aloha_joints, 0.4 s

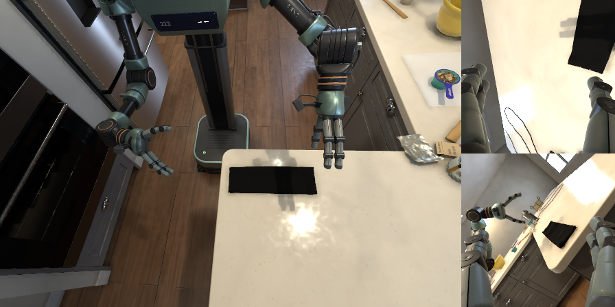R joints 15 0 89 90 -71 64, 573 -19 1054, 32 94 7, 62 -16 -77, 126, tips 0 -75 146, 12 74 147, -12 74 147. L joints 23 50 112 46 -85 16, 599 417 1115, 68 0 -73, -73 0 -68, 126, tips 0 75 146, 12 -74 147, -12 -74 147. Torso joints 744. Camera 859 242 1586, -47 -11 -88, -6 99 -9
[0.405, 0.869, 1.947, 0.803, -1.477, 0.286, 1.00, 0.000, 0.075, 0.146, 0.012, -0.074, 0.147, -0.012, -0.074, 0.147, 0.261, 0.008, 1.557, 1.565, -1.234, 1.117, 1.00, 0.000, -0.075, 0.146, 0.012, 0.074, 0.147, -0.012, 0.074, 0.147, 0.744]

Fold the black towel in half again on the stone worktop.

[0.377, 0.918, 1.968, 0.828, -1.415, 0.319, 1.00, 0.000, 0.075, 0.146, 0.012, -0.074, 0.147, -0.012, -0.074, 0.147, 0.254, 0.016, 1.584, 1.569, -1.235, 1.138, 1.00, 0.000, -0.075, 0.146, 0.012, 0.073, 0.147, -0.012, 0.074, 0.147, 0.744]
